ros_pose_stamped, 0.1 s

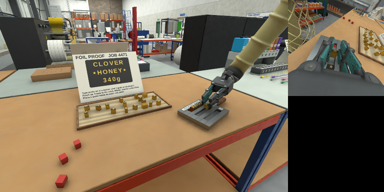R 482 -449 934, -3 94 -34, 100 3 0, 20. Base. Camera 225 105 1210, 72 -55 -43, -61 -80 0
pose: {position: {x: 0.4817, y: -0.4490, z: 0.9344}, orientation: {x: -0.570, y: -0.589, z: -0.398, w: 0.413}}
gripper: {position: 0.0204}
base: {forward: 0.0000, left: 0.0000, turn_left: 0.000}

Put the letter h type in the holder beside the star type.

pose: {position: {x: 0.4807, y: -0.4491, z: 0.9289}, orientation: {x: -0.569, y: -0.588, z: -0.399, w: 0.413}}
gripper: {position: 0.0157}
base: {forward: 0.0001, left: 0.0000, turn_left: 0.000}
